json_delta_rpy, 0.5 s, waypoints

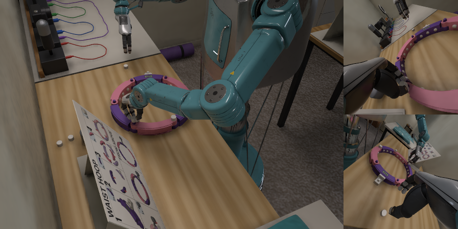R 411 -300 126, 0 -1 -100, 17 98 -1, 53, tips 15 13 125, 21 80 125, 4 81 126. L 462 93 72, -1 0 -100, -50 87 1, 14, tips 16 -31 124, 21 -59 125, 4 -61 125. Base. Camera 555 922 897, -20 -68 -70, -96 27 0

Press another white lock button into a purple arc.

{"right": {"position": {"x": -0.1, "y": -0.1, "z": 0.2}, "thumb": {"thumb_x": 0.1, "thumb_y": 0.0, "thumb_z": 0.0}, "index": {"index_x": 0.0, "index_y": 0.2, "index_z": 0.0}, "middle": {"middle_x": 0.0, "middle_y": 0.1, "middle_z": 0.0}}, "left": {"position": {"x": 1.4, "y": -2.0, "z": -3.9}, "rotation": {"roll": 0.4, "pitch": -0.3, "yaw": 0.0}, "grip": 0.00, "thumb": {"thumb_x": 0.1, "thumb_y": -7.2, "thumb_z": -2.0}, "index": {"index_x": 0.2, "index_y": 3.4, "index_z": -1.0}, "middle": {"middle_x": -0.4, "middle_y": 4.9, "middle_z": -2.3}}}
